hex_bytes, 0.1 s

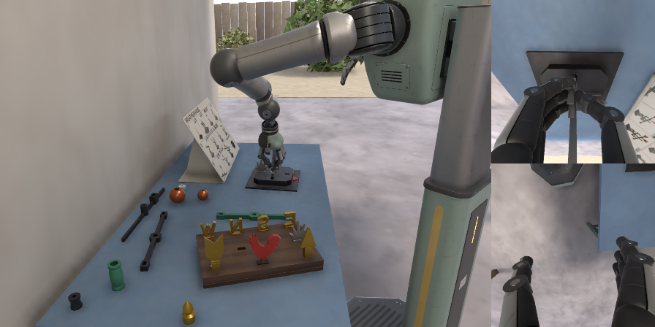R 488 256 1610, 0 100 0, -99 0 16, 126, tips 0 -75 145, 23 74 147, 0 74 147, -23 74 147. L 90 518 1314, 7 97 24, -96 0 27, 5, tips 0 10 144, 23 -7 146, 0 -12 147, -23 -9 146. Base. Camera 609, -1 36 93, 100 2 0

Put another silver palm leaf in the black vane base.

80080080080080080000080080080080080080080080080080080080080B80C7FB80679F83CFFF800800800800800800800800800800800800800800800
